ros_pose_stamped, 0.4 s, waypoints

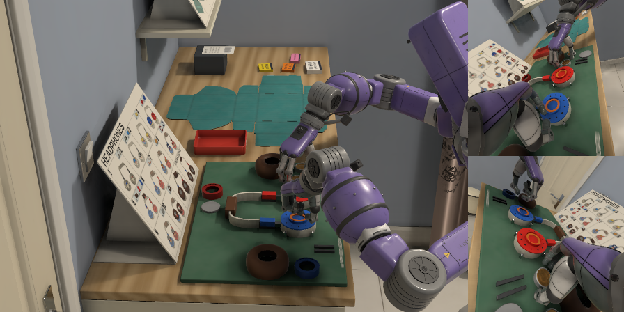R 521 -147 30, 3 3 -100, 71 71 5, 51, tips 15 14 124, 24 80 125, 6 80 125, -10 41 66. L 507 107 69, -5 -1 -100, -64 77 3, 3, tips 18 -34 107, 18 -60 108, 6 -43 74, -10 -40 66. Base. Camera 537 1467 988, 8 -87 -48, -100 -8 -3
right_pose: {position: {x: 0.5206, y: -0.1471, z: 0.0296}, orientation: {x: 0.382, y: 0.924, z: 0.022, w: 0.008}}
right_gripper: {position: 0.0513}
right_thumb: {thumb_x: 0.0152, thumb_y: 0.0137, thumb_z: 0.1243}
right_index: {index_x: 0.0242, index_y: 0.0798, index_z: 0.1254}
right_middle: {middle_x: 0.0061, middle_y: 0.0802, middle_z: 0.1250}
right_ring: {ring_x: -0.0099, ring_y: 0.0405, ring_z: 0.0658}
left_pose: {position: {x: 0.5065, y: 0.1065, z: 0.0690}, orientation: {x: 0.338, y: -0.941, z: -0.005, w: 0.026}}
left_gripper: {position: 0.0032}
left_thumb: {thumb_x: 0.0176, thumb_y: -0.0336, thumb_z: 0.1067}
left_index: {index_x: 0.0181, index_y: -0.0603, index_z: 0.1081}
left_middle: {middle_x: 0.0063, middle_y: -0.0433, middle_z: 0.0742}
left_ring: {ring_x: -0.0098, ring_y: -0.0402, ring_z: 0.0658}
base: {forward: 0.0000, left: 0.0000, turn_left: 0.000}

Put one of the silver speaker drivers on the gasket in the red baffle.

right_pose: {position: {x: 0.5208, y: -0.1472, z: 0.0286}, orientation: {x: 0.382, y: 0.924, z: 0.021, w: 0.008}}
right_gripper: {position: 0.0512}
right_thumb: {thumb_x: 0.0153, thumb_y: 0.0135, thumb_z: 0.1243}
right_index: {index_x: 0.0242, index_y: 0.0800, index_z: 0.1255}
right_middle: {middle_x: 0.0060, middle_y: 0.0804, middle_z: 0.1248}
right_ring: {ring_x: -0.0099, ring_y: 0.0409, ring_z: 0.0657}
left_pose: {position: {x: 0.5002, y: 0.2081, z: 0.0688}, orientation: {x: 0.110, y: -0.994, z: 0.021, w: -0.001}}
left_gripper: {position: 0.0035}
left_thumb: {thumb_x: 0.0177, thumb_y: -0.0344, thumb_z: 0.1067}
left_index: {index_x: 0.0181, index_y: -0.0602, index_z: 0.1080}
left_middle: {middle_x: 0.0062, middle_y: -0.0434, middle_z: 0.0745}
left_ring: {ring_x: -0.0098, ring_y: -0.0402, ring_z: 0.0659}
base: {forward: 0.0000, left: 0.0001, turn_left: 0.000}
